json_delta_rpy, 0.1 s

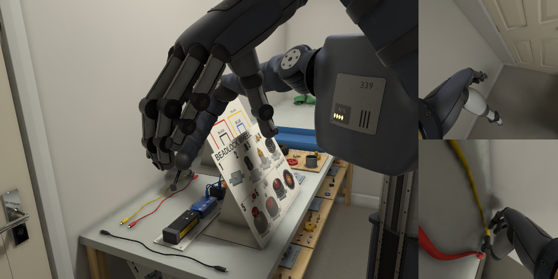R 202 -776 4, -69 -37 -62, 47 -88 1, 7, tips 17 31 106, 18 63 108, 6 43 74, -10 40 66, -22 39 60. L 575 236 503, 0 0 -100, -100 0 0, 96, tips 15 12 123, 21 -106 124, 4 -106 125, -13 -107 122, -28 -104 102. Camera 718 513 600, -42 -86 -31, -89 45 -4

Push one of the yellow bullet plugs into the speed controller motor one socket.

{"right": {"grip": 0.07, "thumb": {"thumb_x": 0.7, "thumb_y": 2.2, "thumb_z": -0.2}, "index": {"index_x": 0.7, "index_y": -2.6, "index_z": 0.0}}}
